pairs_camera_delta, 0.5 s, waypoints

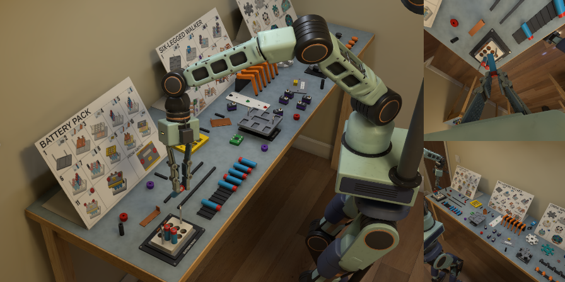R -84 115 1455, 2 95 32, 85 -18 50, 17. Base. Camera 1173, 1 -79 -61

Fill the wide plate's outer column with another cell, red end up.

position x=-37 y=+6 z=-18 rotation rx=-16.9 ry=+13.7 rz=-4.9 grip=-17 | base forward=+0 left=+0 turn_left=+0.0
